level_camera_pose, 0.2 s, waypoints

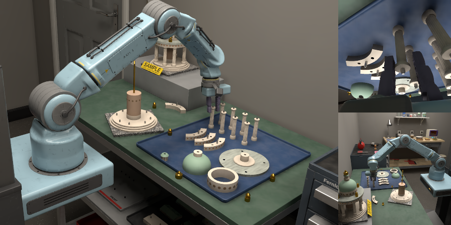R 189 647 1463, 8 98 -16, 90 0 44, 24. Camera 729, 2 42 91, 100 -5 0
R547662616508598484590500544024

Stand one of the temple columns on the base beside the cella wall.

R547662616508598484590500544000
